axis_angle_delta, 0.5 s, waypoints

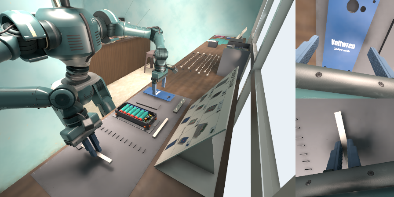R 449 -294 49, 34 2 -94, 5 -100 0, 11. L 424 216 43, 0 0 -100, -4 -100 0, 100. Base. Camera 754 -465 462, -43 72 -54, 85 52 2

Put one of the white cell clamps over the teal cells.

right position: -1.2 10.8 2.9; rotation: 0.01 -0.07 -1.00 1.4; gripper: 0.9
left position: 0.0 0.0 0.0
base: 0.0 0.0 0.0
